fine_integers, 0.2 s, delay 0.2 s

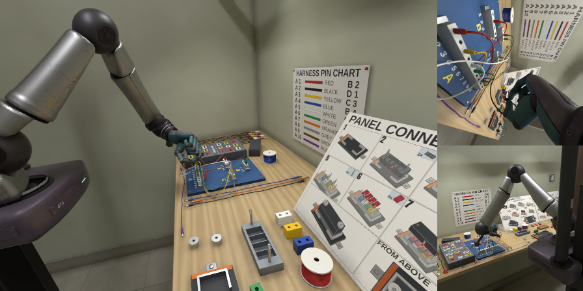R 470 149 117, -1 -82 -57, 100 -4 4, 0, tips 19 37 107, 19 53 108, 7 45 63, -10 43 55, -22 42 50. Base. Camera 482 -495 405, 13 93 -35, 98 -18 -12
47006,14859,11664,16844,15837,-8344,0,1890,3672,10663,1937,5304,10782,679,4466,6272,-1027,4345,5525,-2191,4228,5029,0,0,0

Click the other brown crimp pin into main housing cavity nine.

46345,15459,7194,16315,16353,-8655,0,2089,4589,10155,2048,4607,10375,677,4468,6263,-1041,4366,5502,-2215,4216,5014,3,-3,-3
